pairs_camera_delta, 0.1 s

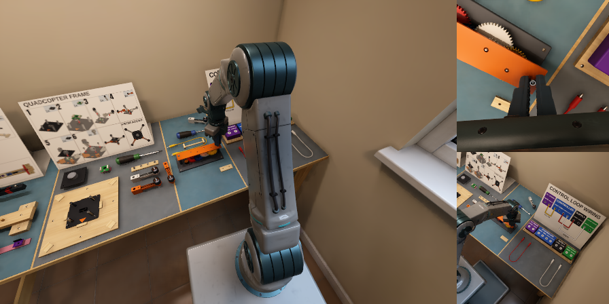R -48 -44 795, 0 66 75, 53 -64 55, 8. Base. Camera 642, 0 -66 -75

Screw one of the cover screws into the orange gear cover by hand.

position x=-1 y=-1 z=-1 rotation rx=+0.0 ry=-11.6 rz=-13.1 grip=+15 | base forward=+0 left=+0 turn_left=+0.0
